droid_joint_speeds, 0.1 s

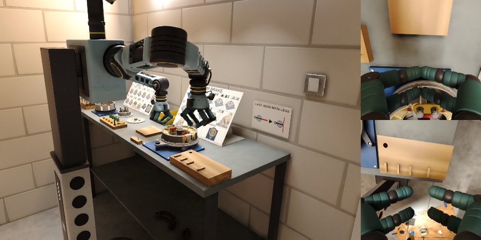R joints 31 105 -43 141 90 -74 122, 301 -334 201, 0 0 -100, 18 -98 0, 20, tips 19 -18 109, 19 18 109, -19 18 108, -19 -18 109. L joints 66 38 -91 109 -113 81 77, 399 105 80, 0 0 -100, 100 7 0, 0, tips 19 6 108, 19 -6 108, -19 -8 109, -19 7 109. Torso joints 814. Base. Camera -309 -1103 527, 54 79 -29, 82 -57 0

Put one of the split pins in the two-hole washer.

[0.00, 0.00, 0.00, 0.00, 0.00, 0.00, 0.00, 0.82, 0.000, 0.000, 0.000, 0.000, 0.000, 0.000, 0.000, 0.000, 0.000, 0.000, 0.000, 0.000, 0.06, -0.18, -0.03, -0.10, 0.03, 0.14, -0.09, 1.00, 0.000, 0.000, 0.000, 0.000, 0.000, 0.000, 0.000, 0.000, 0.000, 0.000, 0.000, 0.000, 0.000, 0.000, 0.000, 0.00]
